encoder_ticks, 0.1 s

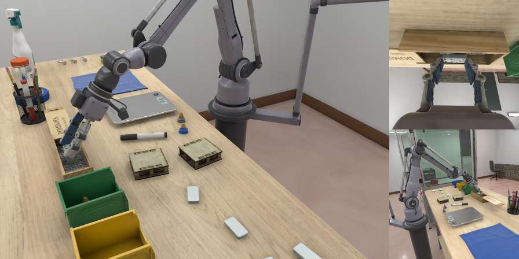R joints 31 19 129 -10 54 17, 466 -325 65, 43 -43 -80, 71 71 0, 50. Camera 1057 182 529, -83 -25 -51, -29 96 0
2406,2268,3513,1934,2662,2238,50

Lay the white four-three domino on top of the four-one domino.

2408,2274,3519,1940,2666,2235,68
